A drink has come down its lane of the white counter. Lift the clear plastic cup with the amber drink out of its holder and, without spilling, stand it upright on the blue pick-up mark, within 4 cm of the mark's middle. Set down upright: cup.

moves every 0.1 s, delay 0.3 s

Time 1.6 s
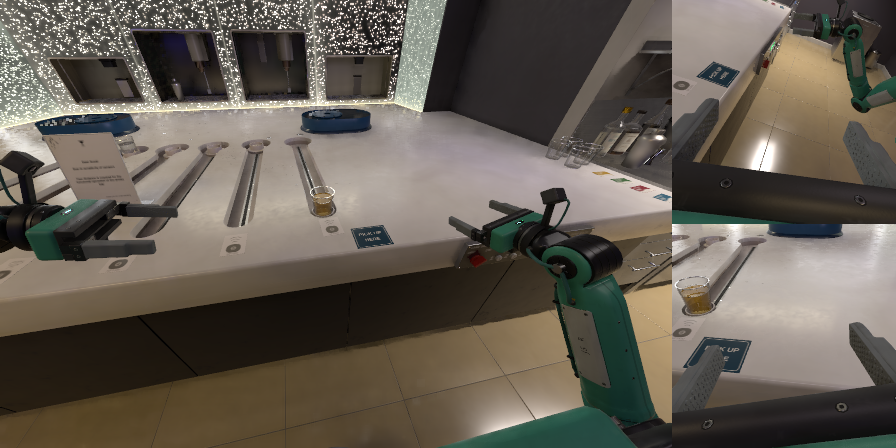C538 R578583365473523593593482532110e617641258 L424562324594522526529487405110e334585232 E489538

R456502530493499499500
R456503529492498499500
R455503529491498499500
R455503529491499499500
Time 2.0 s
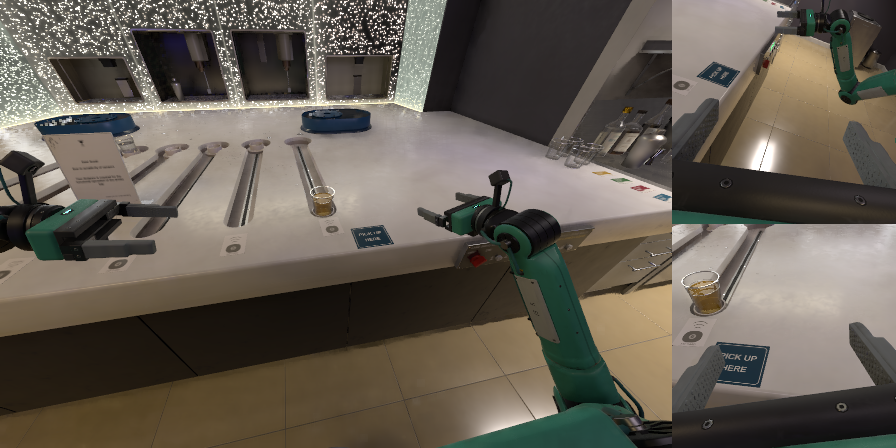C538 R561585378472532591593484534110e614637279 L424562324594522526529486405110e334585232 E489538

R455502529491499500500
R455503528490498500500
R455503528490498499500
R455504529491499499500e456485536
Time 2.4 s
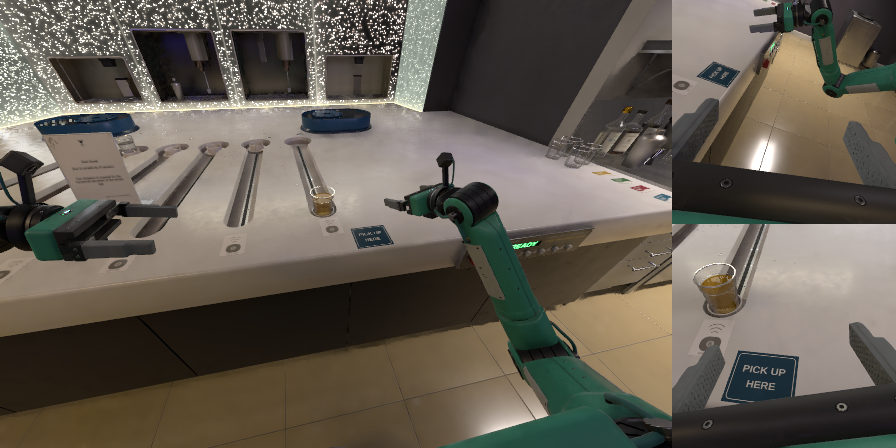C538 R542587391471544585592488537110e601632300 L424562324594522526529487405110e334584232 E489538

R456505529491499499500e455485532
R456506529491498499500
R456506529491498499500e467476527
R456508529492499500500e471472526
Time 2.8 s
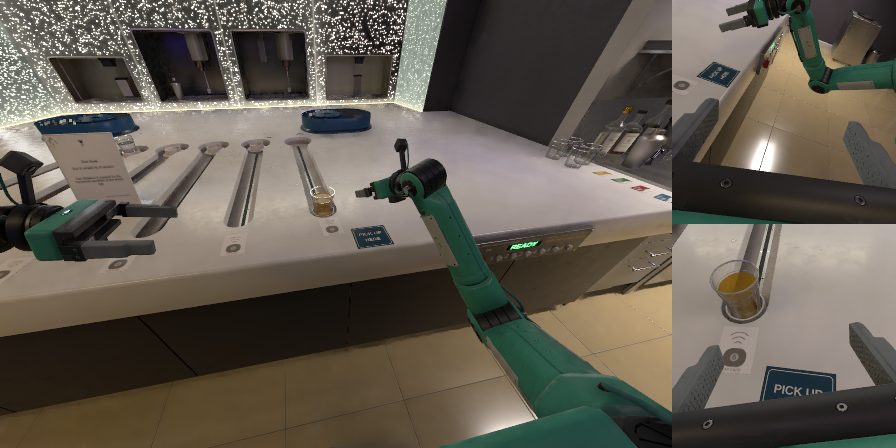C538 R525589403471555578591492540110e588627313 L424562324594522526529487405110e334584231 E489538

R458510529492499500500e475470523
R459512530493499500500e474470521
R462514530494499500500
R465518528495499500500e469478513
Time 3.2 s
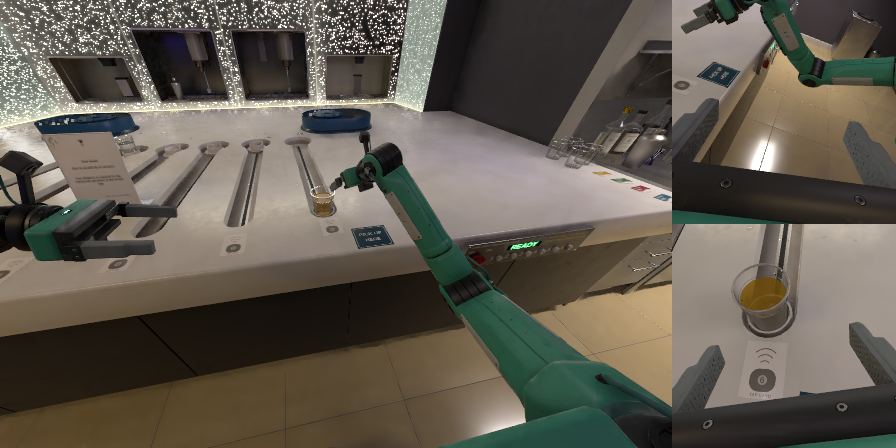C538 R504593418470567568590497543110e571614328 L424562323594522526529486405110e335584231 E489538

R472520525e478482509
R482519520e484489505
R491514512
R495509506
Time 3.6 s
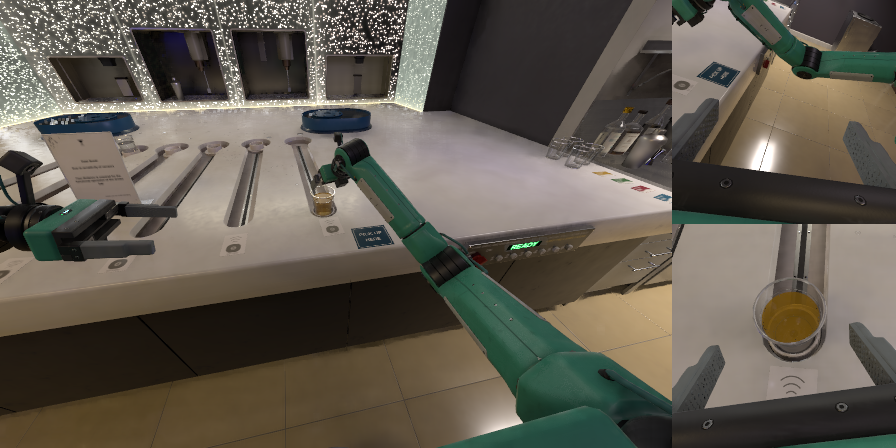C538 R491599430470572563590500543110e562605333 L424562323594522526529486405110e335584231 E489538

R499505502
hold
hold
R501499499
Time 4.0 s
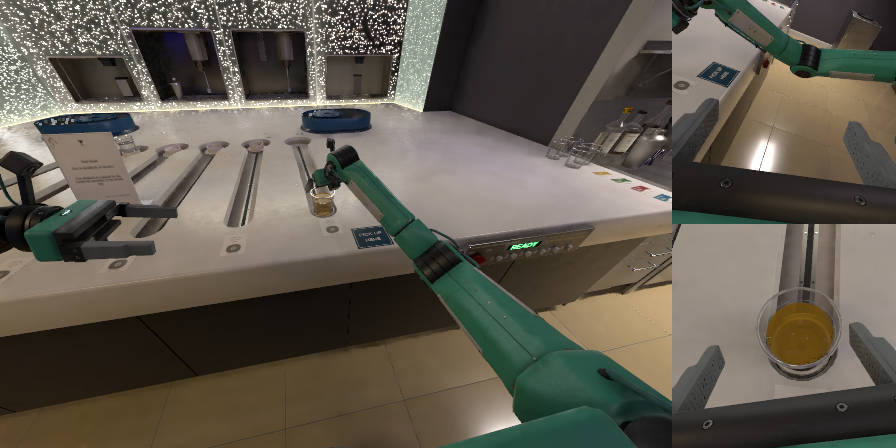C538 R486605435470571563590500544110e557603334 L424562323594522526529487405110e335584231 E489538

hold
hold
hold
R502498498
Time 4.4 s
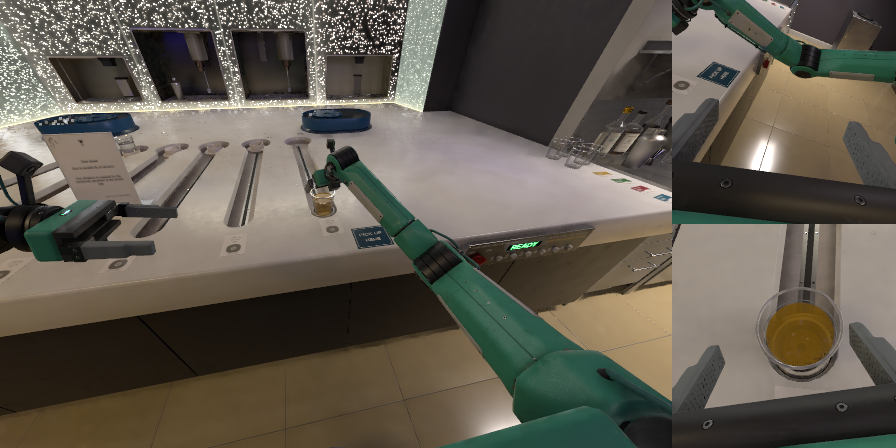C538 R486605435469571563590500544110e557603334 L424562323594522526529487405110e335584231 E489538

hold
hold
hold
R503503500
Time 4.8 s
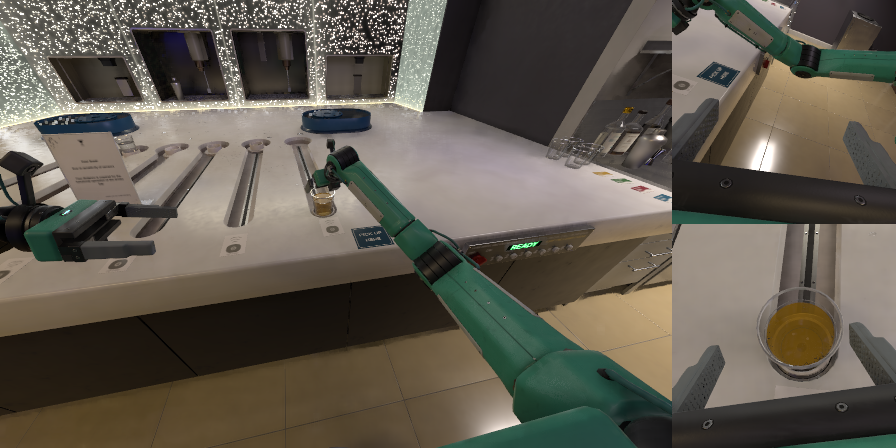C538 R486605435469571563590500544110e557603334 L424562323594522526529487405110e335584231 E489538

R505508501
R506517503
R506524506
R504529509
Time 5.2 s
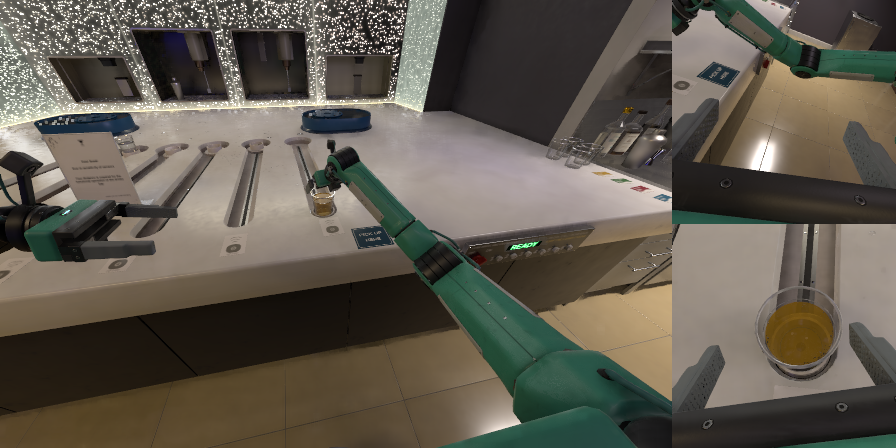C538 R487606436469571563590500544110e557603334 L424562323594522526529487405110e335584231 E489538

R501529511
R497526512
R496521512
R496515510
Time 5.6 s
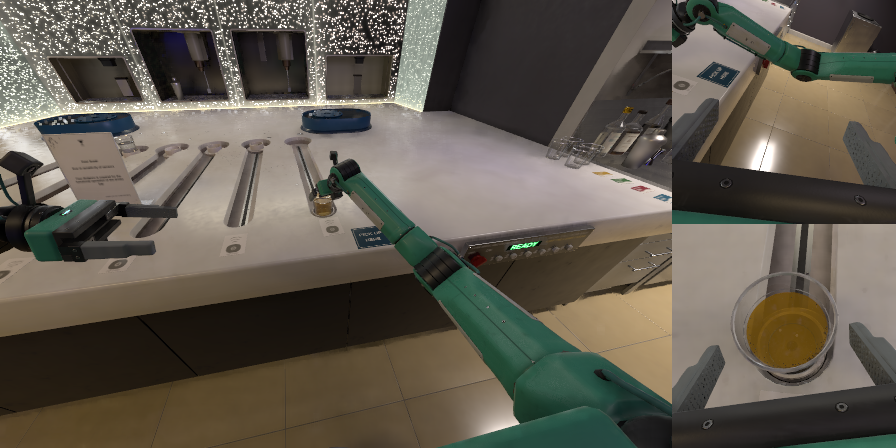C538 R489618439469571563590500544110e558606333 L424562323594522526529487405110e335584231 E489538

R497511508
R498507506
R499504503
hold
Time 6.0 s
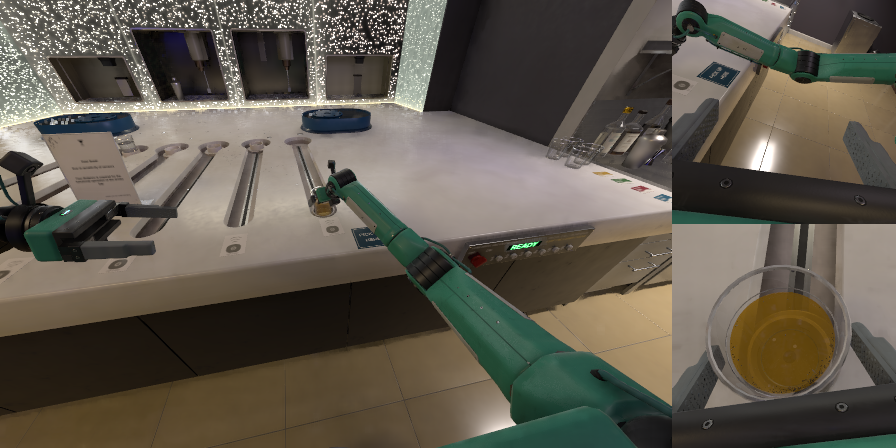C538 R487627445469571563590500544110e552606333 L424562323594522526529487405110e335584231 E489538

R501499499
R501498499500500500493
hold
R501499499500500500493
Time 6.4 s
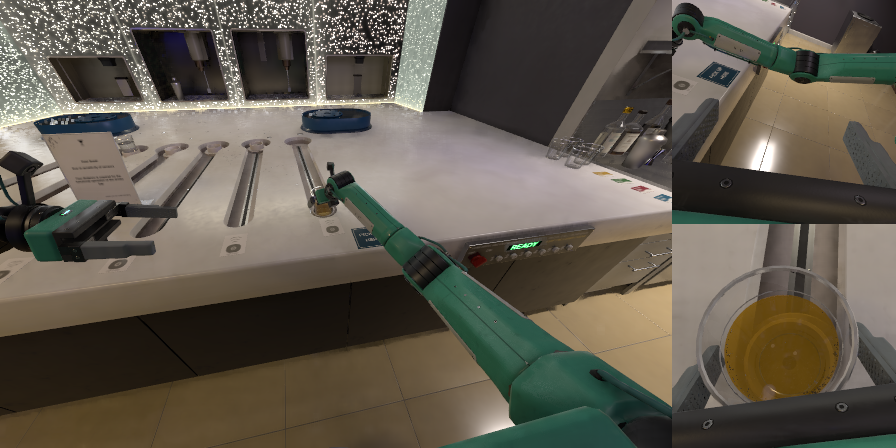C538 R486628446469571563590500544110e551605333 L424562323594522526529487405110e335584231 E489538

R501499499500500500493
hold
R501498499500500500493
hold
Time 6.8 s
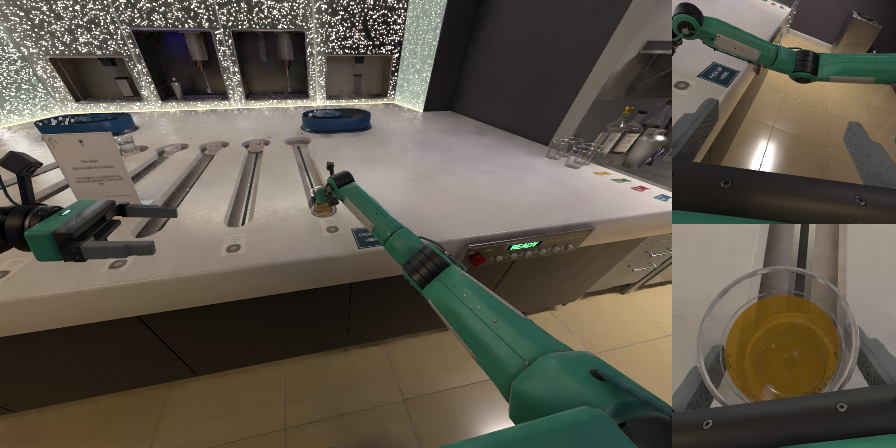C538 R486628446469572563590500544096e551605333 L424562323594522526529487405110e335584231 E489538

R502499499500500500493
R502499499
R502499499500500500493
hold
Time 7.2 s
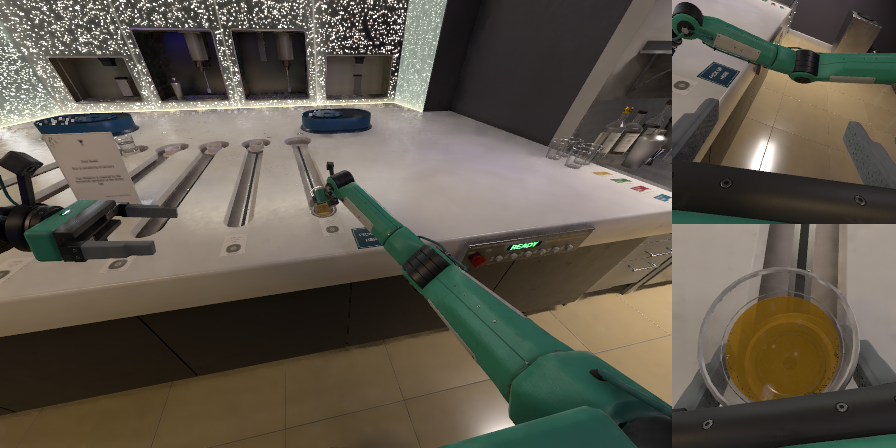C538 R486628446469572563590500544086e551605333 L424562323594522526529487405110e335584231 E489538

R501499499500500500493
hold
hold
R501497499
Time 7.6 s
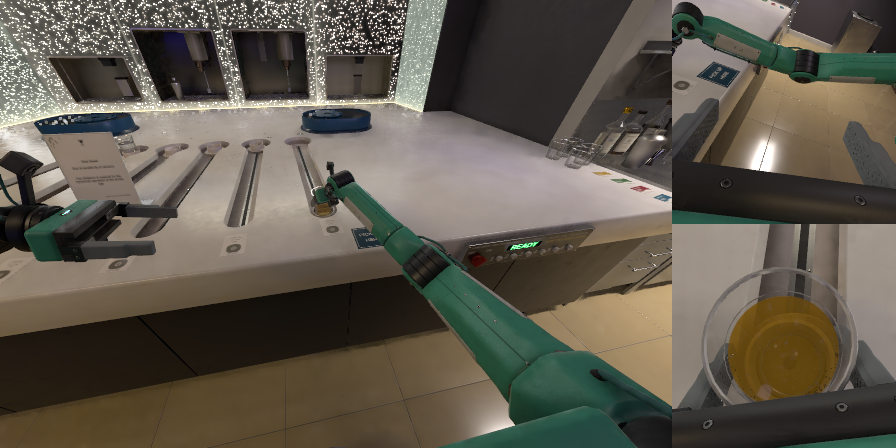C538 R486628446469572563590500544084e551605333 L424562323594522526529487405110e335584231 E489538

R502493499
R502486499
R501479498
R502473497
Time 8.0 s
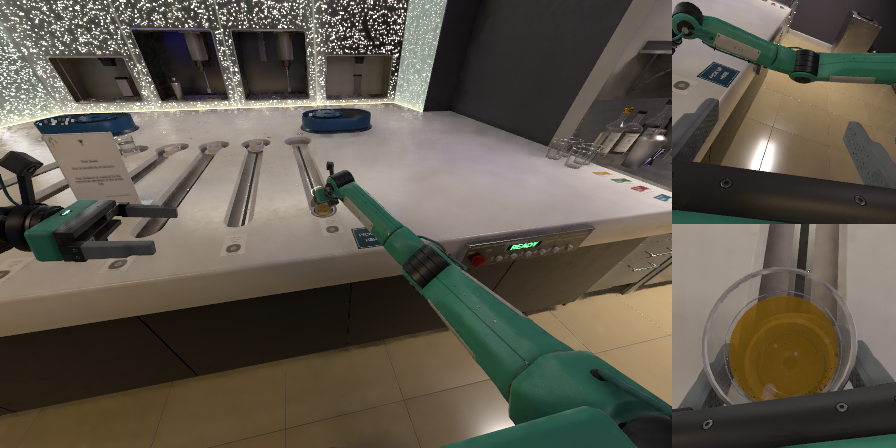C538 R486628446470572562590500544083e551605333 L424562323594522526529486405110e335584231 E489538

R504471496
R508473493501501501500e504497502
R512478488
R518484483500502500500
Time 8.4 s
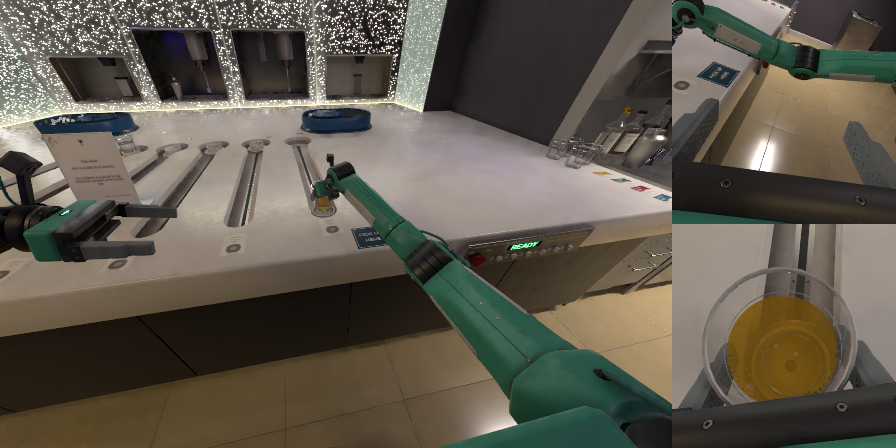C538 R486620445470572563590500544083e551602334 L424562323594522526529486405110e335584231 E489538

R523487479500502500500
R528493474500503500500
R532497471500503500500
R533499469500503500500
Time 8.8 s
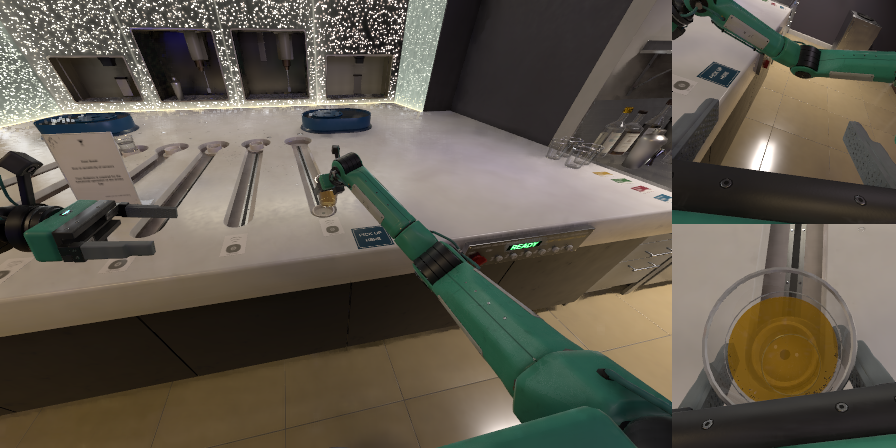C538 R493611438471571564591500541083e560605333 L424563323594522526529486405110e335584231 E489538

R534499468500503501500
R533499469499503501500
R534500469499504500500e529515484
R534500469500504500500
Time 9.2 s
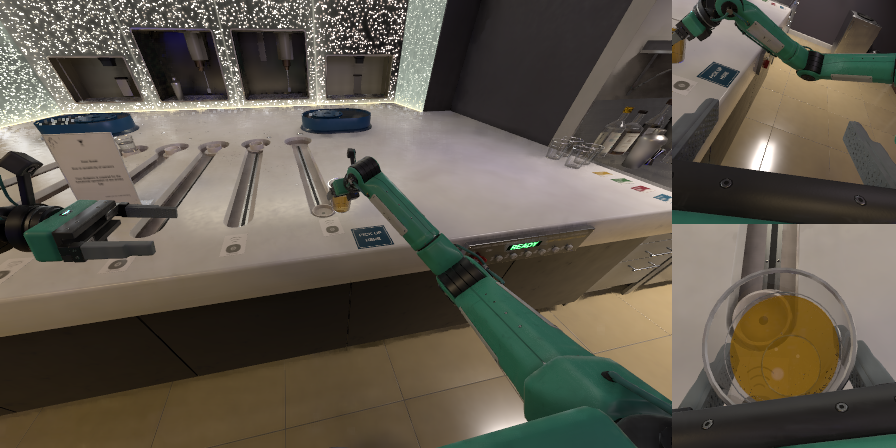C538 R506610426474571566593500537083e576612327 L424562323594522526529486405110e335584231 E489538

R533500470500503500500
R531503472499502500500
R528507475500502500500
R522512480500502500500
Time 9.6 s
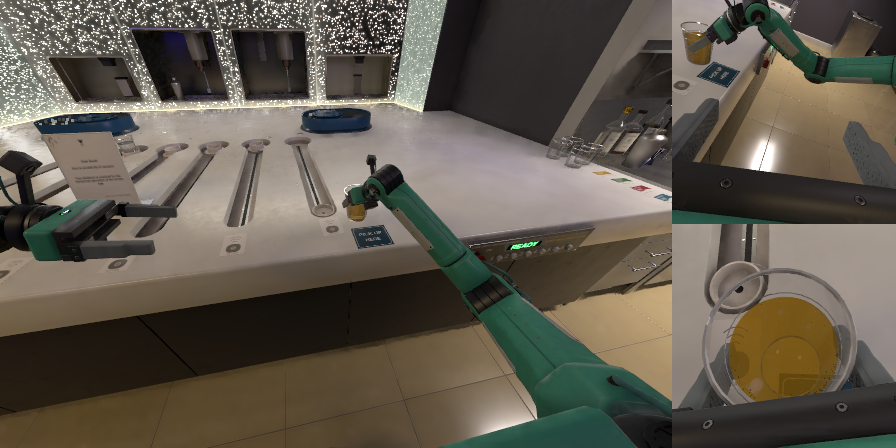C538 R520610412478571567595500532083e589618319 L424562323594522526529487405110e335584231 E489538

R516515484500502500500
R510517490
R506517494
R503512497
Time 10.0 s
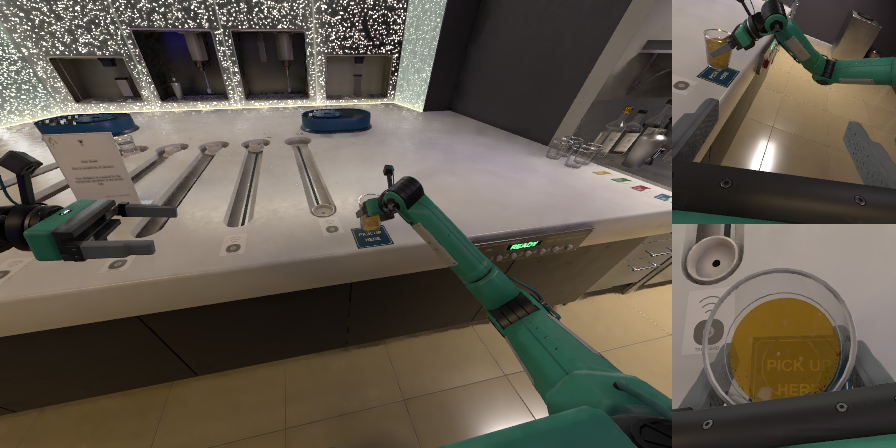C538 R529615404480571567596500529083e599622311 L424562323594522526529487405110e334584231 E489538

R502506498
R501502498
hold
hold
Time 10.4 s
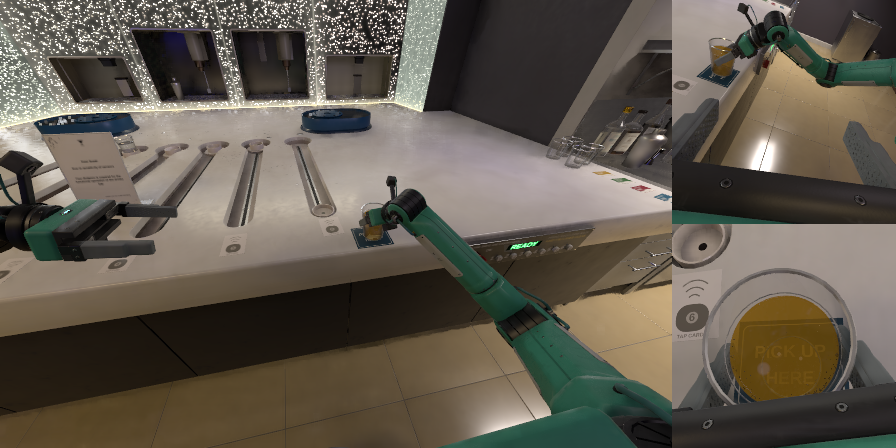C538 R531621402480571567596500529083e601624308 L424562324594522526529486405110e334584231 E489538

hold
R500499499
R500501499
R501502499
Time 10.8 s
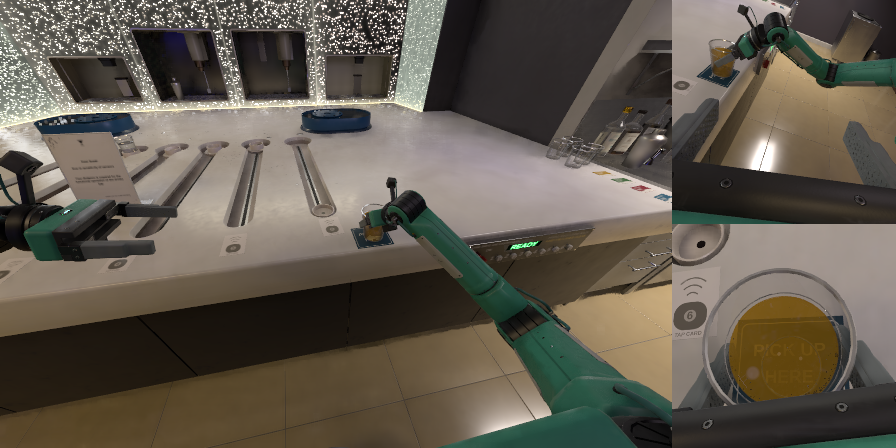C538 R531621402480571567596500529083e601624308 L424562324594522526529487405110e334584231 E489538

R501502499
R501502498
R501501498
R501501499
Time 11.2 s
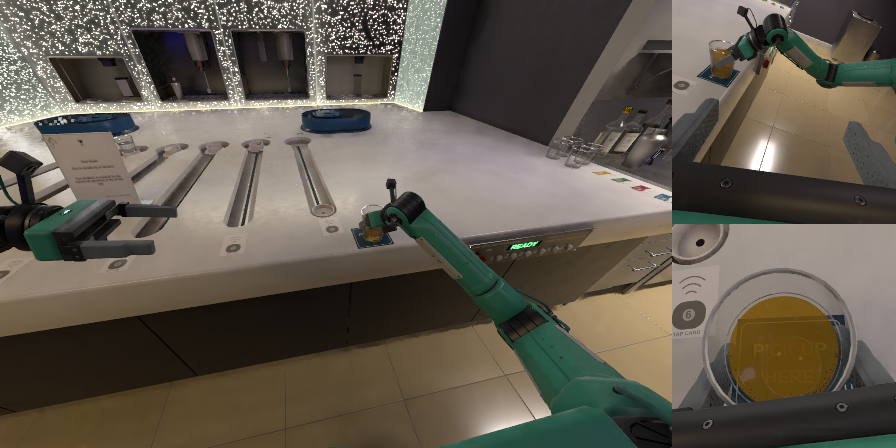C538 R531623403480571567596500529083e601625307 L424562323594522526529487405110e334584231 E489538

R501502500
hold
R501498499
hold
